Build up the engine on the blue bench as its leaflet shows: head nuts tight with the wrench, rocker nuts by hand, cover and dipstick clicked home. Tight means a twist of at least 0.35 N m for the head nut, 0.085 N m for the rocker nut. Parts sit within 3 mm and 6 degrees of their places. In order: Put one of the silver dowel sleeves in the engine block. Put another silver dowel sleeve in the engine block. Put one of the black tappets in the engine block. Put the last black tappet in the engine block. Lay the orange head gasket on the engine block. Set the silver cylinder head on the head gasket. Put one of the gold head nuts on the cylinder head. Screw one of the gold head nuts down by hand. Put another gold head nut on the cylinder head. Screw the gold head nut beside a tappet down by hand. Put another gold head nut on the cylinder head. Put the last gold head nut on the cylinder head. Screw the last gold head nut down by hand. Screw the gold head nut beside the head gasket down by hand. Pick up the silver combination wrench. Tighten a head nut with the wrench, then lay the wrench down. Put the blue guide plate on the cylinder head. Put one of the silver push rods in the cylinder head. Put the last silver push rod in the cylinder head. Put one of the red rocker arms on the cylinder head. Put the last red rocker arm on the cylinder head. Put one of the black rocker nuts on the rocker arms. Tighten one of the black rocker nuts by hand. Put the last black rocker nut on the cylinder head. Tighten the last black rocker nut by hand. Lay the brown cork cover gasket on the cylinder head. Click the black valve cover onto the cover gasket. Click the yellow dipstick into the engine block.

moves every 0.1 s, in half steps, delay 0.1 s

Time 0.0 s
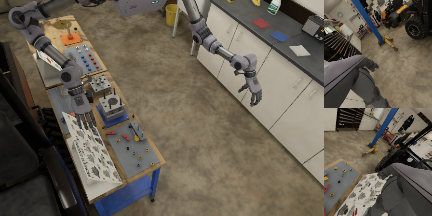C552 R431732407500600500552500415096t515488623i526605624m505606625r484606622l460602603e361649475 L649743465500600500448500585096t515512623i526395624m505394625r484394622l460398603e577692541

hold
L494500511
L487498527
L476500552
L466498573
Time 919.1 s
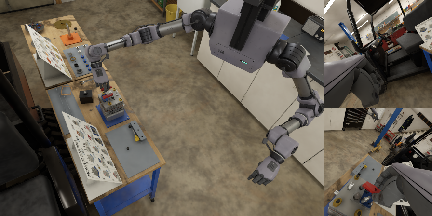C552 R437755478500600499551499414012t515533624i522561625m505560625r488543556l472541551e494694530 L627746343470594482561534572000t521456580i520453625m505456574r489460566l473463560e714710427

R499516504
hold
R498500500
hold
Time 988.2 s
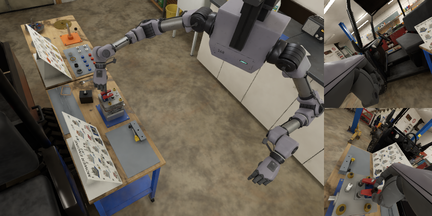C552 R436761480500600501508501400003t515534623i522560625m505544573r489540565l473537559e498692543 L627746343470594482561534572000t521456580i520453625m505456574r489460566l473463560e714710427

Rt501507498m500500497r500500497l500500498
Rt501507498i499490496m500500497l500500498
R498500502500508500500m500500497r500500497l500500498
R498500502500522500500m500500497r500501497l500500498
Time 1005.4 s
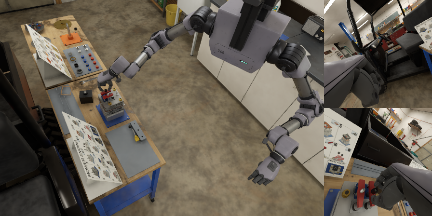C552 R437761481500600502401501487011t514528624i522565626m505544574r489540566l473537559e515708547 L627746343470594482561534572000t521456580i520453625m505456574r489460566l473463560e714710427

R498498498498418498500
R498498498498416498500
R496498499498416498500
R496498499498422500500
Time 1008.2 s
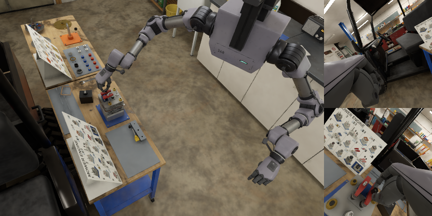C552 R436761481501600501418501442003t515533625i522559626m505544574r489540566l473538560e507692556 L627746343470594482561534572000t521456580i520453625m505456574r489460566l473463560e714710427

R502502502500560500500
R504502499500558500500t501502499i500498499
R502502500500558500500
R502502500502560502500
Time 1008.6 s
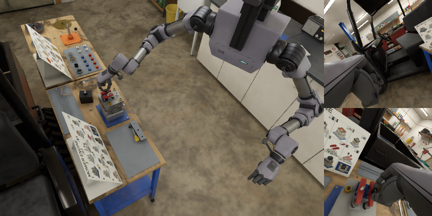C552 R436761481501600500402501481003t515533624i522559625m505544574r489540566l473538560e513704550 L627746343470594482561534572000t521456580i520453625m505456574r489460566l473463560e714710427

R502502500502558500500
R502502500502558500500
R502500500502556500500
R502500500502548500500
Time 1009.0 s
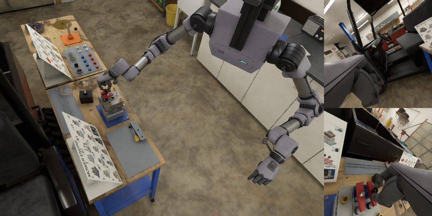C552 R437761481501600500403500523003t515533624i522559625m505544574r489540566l473538560e517715538 L627746343470594482561534572000t521456580i520453625m505456574r489460566l473463560e714710427

R502500500502534500500t501503500
R500502500502520500500
R500502500500508500500
Ri500497500
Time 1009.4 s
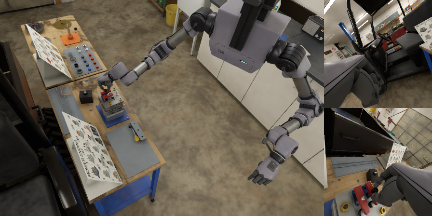C552 R437762481501600501410500543003t515533625i522559625m505544574r489540566l473538560e518719528 L627746343470594482561534572000t521456580i520453625m505456574r489460566l473463560e714710427

hold
Rt501502499i500499500
Rt501498499i500503499
Rt501495499i501506499
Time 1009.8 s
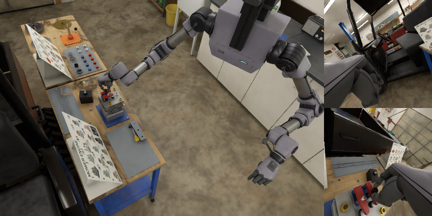C552 R437761481501600500410500543003t515533625i522560626m505544574r489540566l473538560e518719528 L627746343470594482561534572000t521456580i520453625m505456574r489460566l473463560e714710427

Rt501494500i501506500
Rt500495500
Rt499498500
hold
R500500500500484500500
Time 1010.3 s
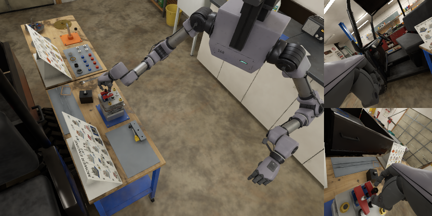C552 R437762481501600500410500543012t516527624i522566625m505544574r489540566l473538560e518719528 L627746343470594482561534572000t521456580i520453625m505456574r489460566l473463560e714710427

R500500500500464500500
R498500502500442500500
R496498501500428500500
R496498501500420500500
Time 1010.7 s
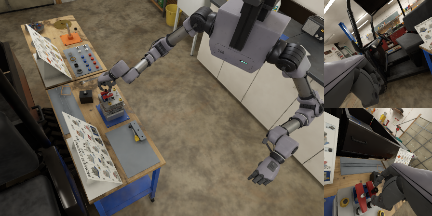C552 R437762481501600501402500521012t515527624i522566626m505544574r489540566l473538560e518716536 L627746343470594482561534572000t521456580i520453625m505456574r489460566l473463560e714710427

R498498498498416498500
R498498498498416498500
R498498498498416498500
R498498498498416498500
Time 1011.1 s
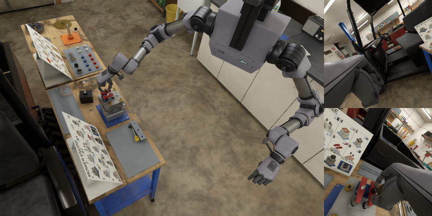C552 R436762481500600502407501464012t515527624i522566626m505544574r489540566l473538560e512701552 L627746343470594482561534572000t521456580i520453625m505456574r489460566l473463560e714710427

R498498498498416498500
R496498501498420498500
R498498498498424498500
R498498498498426500500
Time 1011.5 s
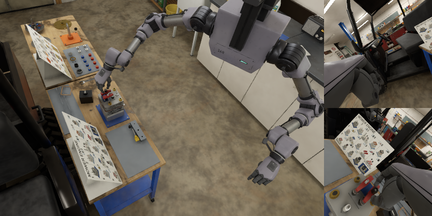C552 R436762481501600502442502419012t515527624i522566626m505544574r489540566l473538560e504687556 L627746343470594482561534572000t521456580i520453625m505456574r489460566l473463560e714710427

R498498498500424500500
R499498496500428498500
R501496494497442497500
R502498498498462498500t500502500i500497500
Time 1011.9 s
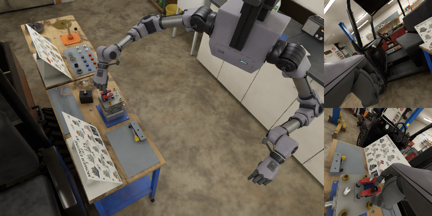C552 R435761481499600501491501400012t515527624i522566626m505544574r489540566l473538560e499689548 L627746343470594482561534572000t521456580i520453625m505456574r489460566l473463560e714710427

Rt500504500i499495500
R502500500502496500500
R500500500t500503501i500496500
Rt500503501
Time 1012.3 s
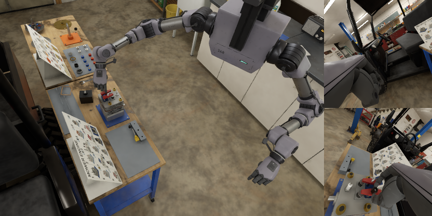C552 R436761480500600500508500400007t515530624i522562626m505544574r489540566l473538560e498691544 L627746343470594482561534572000t521456580i520453625m505456574r489460566l473463560e714710427

Rt500499500i500499500
Rt500503498i499495498m500500499r500500499l500500499
Rt500502500i500498500m500500501r500501500l500500499
R500500502500506500500i500498500r500500501l500500499
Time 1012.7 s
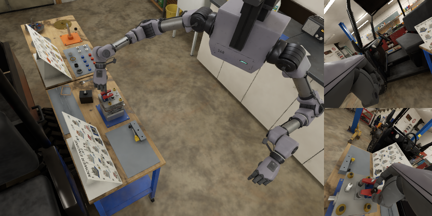C552 R436761480500600501508501400004t515533624i522560625m505544573r489540566l473538559e498692543 L627746343470594482561534572000t521456580i520453625m505456574r489460566l473463560e714710427

R500500502500520500500t500498501m500500501r500500501l500500501
R498500502500534500500t501502499i500494498m500500499r500500499l500500499
R498502502500548500500i500495498m500500497r500500497l500500498
R498502502500556500500t500502499
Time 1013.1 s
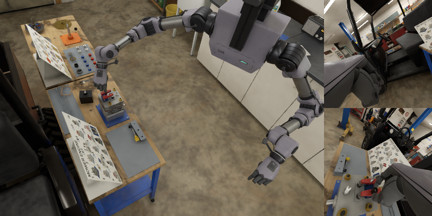C552 R436761480500600501491501400004t515533624i522560626m505544574r489540566l473538559e499689547 L627746343470594482561534572000t521456580i520453625m505456574r489460566l473463560e714710427

R500502502500558500500t500502499i500495498m500500497r500500497l500500498
R500500502500558502500t500505498i499492497m500500497r500500497l500500498
R502500502500558502500t501508497i499489496m500500497r500500497l500500498
R502502502498558500500t501508498m500500497r500500497l500500498
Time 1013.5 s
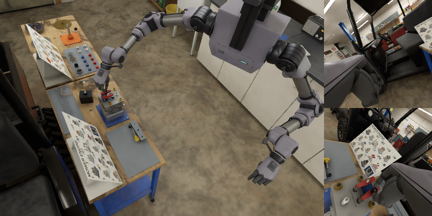C552 R436761481501600501451502413002t515534623i522560625m505544570r489540562l473538556e502686554 L627746343470594482561534572000t521456580i520453625m505456574r489460566l473463560e714710427

R502502502498558500500m500500497r500500497l500500498
R500500502500558502500m500500497l500501498
R500500502500558502500m500500497r500501498l500501498
R502502502500560502500m500500497r500501498l500501498
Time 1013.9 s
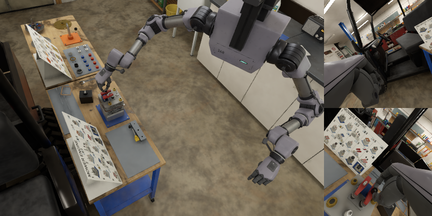C552 R436761481501600501421501439001t514535623i521559625m505544566r489540559l473538553e507691556 L627746343470594482561534572000t521456580i520453625m505456574r489460566l473463560e714710427

R502502502500560500500
R502502502500558500500t502508498i499489497m500501498r500501499l500501499
R502502502500558500500
R502502502502558502500
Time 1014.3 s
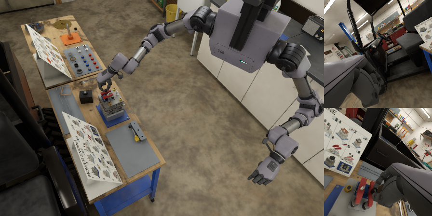C552 R436761481501600500403501477002t514534624i521558625m505544563r488542557l472539552e512702551 L627746343470594482561534572000t521456580i520453625m505456574r489460566l473463560e714710427

R504502501502558500500t502507498i499491497r500501499l500501499
R504502499502558500500t502505499i499494498
R504502499502556500500t502503499i500496498m500500501r500501500
R504504499502550500500t502502500i500497499m500500502r500500502l500499502
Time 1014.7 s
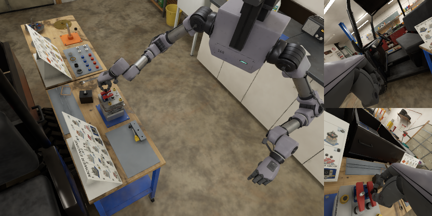C552 R437761481500600500402500519002t515534624i521558626m505545563r488543556l472540551e517714539 L627746343470594481561534572000t521456580i520453625m505456574r489460566l473463560e714710427

R502504500502540500500t502501500i500498499m500499503r500499503l500499503
R502502500502526500500t501503499i499495498m500499503r500499503
Rt501505498
R500502500500502500500t501506498i500493498
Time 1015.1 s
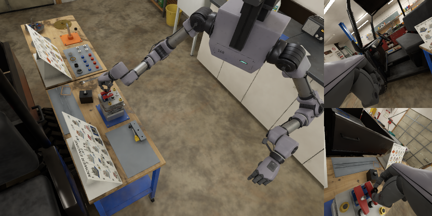C552 R437761481500600501410500543002t515534624i522559625m505544566r488542559l472539553e519719529 L627746343470594482561534572000t521456580i520453625m505456574r489460566l473463560e714710427

Rm500501499r500500499l500500499
Rt501503500i500495499
Rt501502500i500498499l500500499
Rt500501500i500500499m500499501r500500501l500500501
R502502500t500500499i500501500
Rt500499499i500501500
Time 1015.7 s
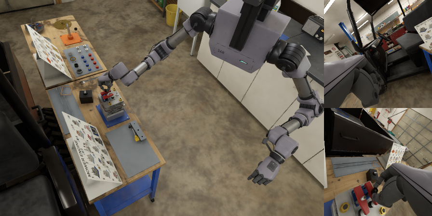C552 R437762481500600500410500543003t515533624i522560625m505544566r488542559l472539553e519719528 L627746343470594482561534572000t521456580i520453625m505456574r489460566l473463560e714710427

Rt500499500i500501500
R500500500t500498500i500501500
Rt500497500i500503500
hold
Ri500503500m500500502r500499501l500499501
Rt500498501i500502500m500500504r500499504l500499503
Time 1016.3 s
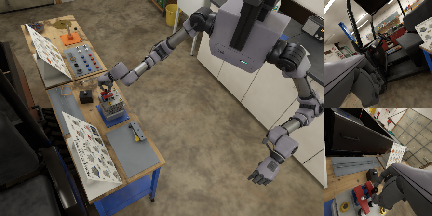C552 R437762481500600500410500543008t515530623i522563625m505543567r488542559l472539554e519719528 L627746343470594482561534572000t521456580i520453625m505456574r489460566l473463560e714710427

R500500500500492500500i500502500m500500505r500499505l500499504
R498500500500474500500t500498501m500500505r500499504l500499504
R498500500500452500500r500499503
R498500500500432500500m500500502
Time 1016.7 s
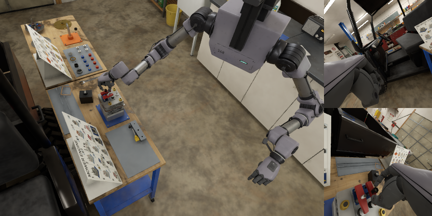C552 R437762481500600501405500532011t514528624i522565625m505543573r489540564l473538558e519718531 L627746343470594482561534572000t521456580i520453625m505456574r489460566l473463560e714710427

R498498500500420498500l500500501
R496498501498416498500m500500501
R496498499498416498500
R498498498498418498500
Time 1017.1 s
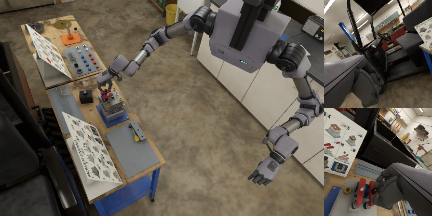C552 R436762481501600501403501477012t515527624i522566625m505543574r489540566l473538559e514707547 L627746343470594482561534572000t521456580i520453625m505456574r489460566l473463560e714710427

R500498498498416498500
R498498498498414500500
R496498499498418500500
R496498499498424498500
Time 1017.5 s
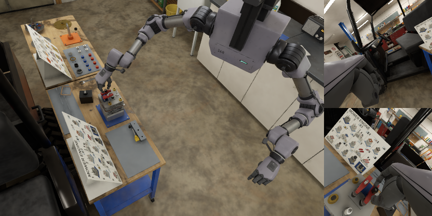C552 R436762481500600502433501426012t514527624i522566625m505543574r489540566l473538559e507691556 L627747343470594482561534572000t521456580i520453625m505456574r489460566l473463560e714710427

R496496499500428498500
R498496498500424498500
R499498496498426498500
R501498496498436498500
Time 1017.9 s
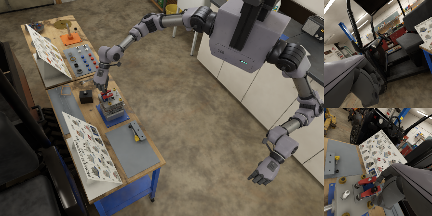C552 R435761481500600502479502402012t514527624i522566625m505543574r489540566l473538559e500687552 L627746343470594482561534572000t521456580i520453625m505456574r489460566l473463560e714710427

R503498495498452498500t501502500i500499500
R502500498500474498500t501506500i500496500
R500500500
Ri500496500
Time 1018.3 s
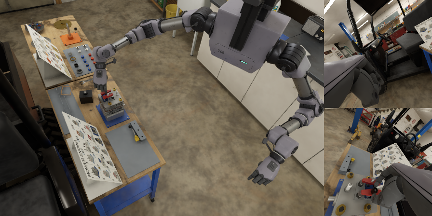C552 R436761480500600500508500400007t515531625i522563625m505543574r489540566l473538559e498692543 L627746343470594482561534572000t521456580i520453625m505456574r489460566l473463560e714710427

Ri500499500
Rt500506498i500494498m500500498r500500499l500500499
Rt500510497i499491497m500500497r500500497l500500497
Rt500505498i500495498m500500497
R500500500500502500500m500500497r500500497
R500500500500514500500t501504499m500500497r500500497l500500498
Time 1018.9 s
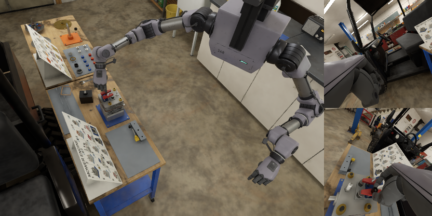C552 R436761480500600501508501400001t515535624i522560625m505543572r489540563l473538557e498692543 L627746343470594482561534572000t521456580i520453625m505456574r489460566l473463560e714710427

R500500502500530500500m500500497l500500498
R500500502500544502500i500495499m500500497r500500497l500500498
R500500502500554502500m500500497r500501498l500501498
R500500502500556500500t501506498i499493498m500500497r500501498l500501498
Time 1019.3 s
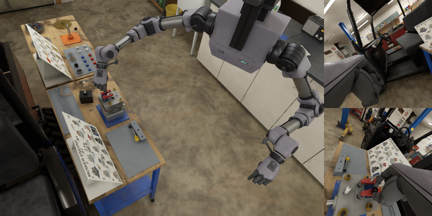C552 R436761480500600501489501401001t515535624i522560625m505543568r489540560l473538555e499689548 L627746343470594482561534572000t521456580i520453625m505456574r489460566l473463560e714710427

R500502502500558500500t502507498i500492497m500500497r500501498l500501498
R500502500500558500500t502508498i499491497m500501498r500501498l500501498
R502502500498558500500i499490497m500501498
R502502502498558500500t502509497i499491497r500501499l500501499
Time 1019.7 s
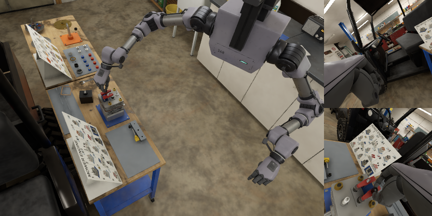C552 R436761481501600501451502413001t515535624i522560625m505544564r488541557l473539552e502686555 L627746343470594482561534572000t521456580i520453625m505456574r489460566l473463560e714710427

R500500502500560502500m500501499r500501499l500501499
R500502502500560502500r500501499
R500502500500560502500
R500500500500560500500
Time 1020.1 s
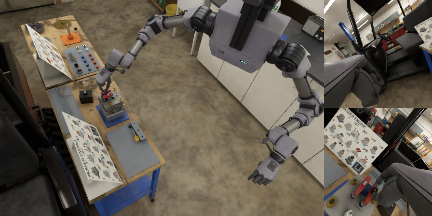C552 R436761481500600501420501440001t515535624i522559625m505545563r488542556l472540551e508693556 L627746343470594482561534572000t521456580i520453625m505456574r489460566l473463560e714710427

R502502500500560500500
R502502500500558500500
R502502500502558500500
R502502502502560500500
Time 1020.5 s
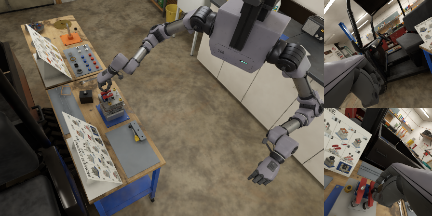C552 R436761481500600500403500478002t514535624i522559625m505545563r488543556l472540551e513704550 L627746343470594482561534572000t521456580i520453625m505456574r489460566l473463560e714710427

R502502500502560500500
R502502500502558500500
R502502500502556500500
R502502500502546500500
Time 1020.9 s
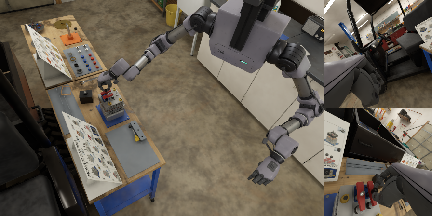C552 R437761481500600500402500519002t514535624i521559625m505545563r488543556l472540551e518715537 L627746343470594481561534572000t521456580i520453625m505456574r489460566l473463560e714710427

R502502500502532500500
R500502500502518500500
hold
hold
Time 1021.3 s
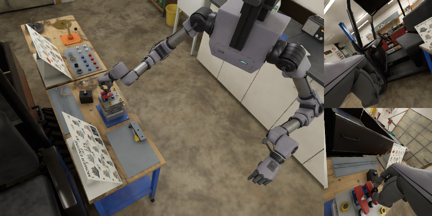C552 R437762481500600500410500543002t514535623i521559625m505545563r488543556l472540551e519719528 L627746343470594482561534572000t521456580i520453625m505456574r489460566l473463560e714710427

Rt503507498i500494498
Rt501503499i500498499
Rt500499500i500501500
hold
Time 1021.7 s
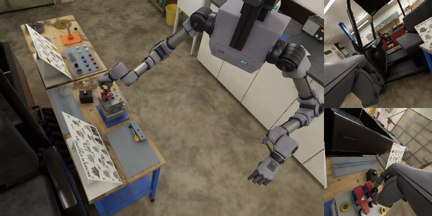C552 R437762481500600501410500543002t515535624i522559625m505545563r488543556l472540551e519720528 L627746343470594482561534572000t521456580i520453625m505456574r489460566l473463560e714710427

Rt500499500i500501500
Rt500499500i500501500
Rt500497500i500503500
hold
Rt500497500m500499502r500499502l500499501
Rt500497500i500502500m500499505r500499505l500499504
R500500500500496500500t501497501i500502501m500498507r500499505l501497505
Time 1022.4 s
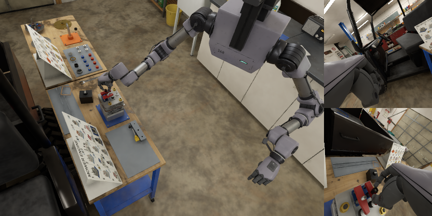C552 R437762481500600501410500543009t514530624i522563625m505545564r488542557l472540551e519720528 L627746343470594482561534572000t521456580i520453625m505456574r489460566l473463560e714710427

R500500500500480500500m500499507r500499506l501498506
R498500502500460500500m500500506r500499505
R498500502500440498500r500499504l500500503
R498498500498426498500m500500502
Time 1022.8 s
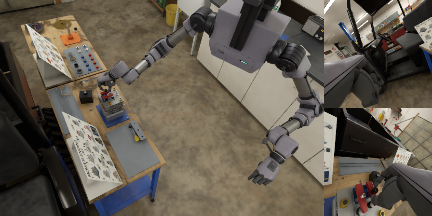C552 R437762481500600501403500525012t515527625i522565626m505543572r489541564l473537558e518718532 L627746343470594482561534572000t521456580i520453625m505456574r489460566l473463560e714710427

R496498499498418500500m500500501
R496498501498416500500i500501500r500500501l500500501
R498498498498416498500
R498498498498416498500
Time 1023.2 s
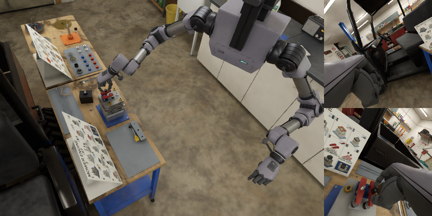C552 R436762481500600501405501468012t515527625i522565626m505543574r489540566l473537559e514705549 L627746343470594482561534572000t521456580i520453625m505456574r489460566l473463560e714710427

R498498498498416498500
R498498498498416498500
R496498499498422498500
R496498499500424500500
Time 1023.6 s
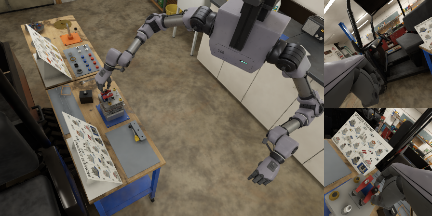C552 R436762481501600501439501421012t515527625i522566626m505543574r489540566l473537560e505689556 L627746343470594482561534572000t521456580i520453625m505456574r489460566l473463560e714710427

R498498498500426500500
R500498498500422498500
R501496496498432498500
R501496496498446498500t500501500
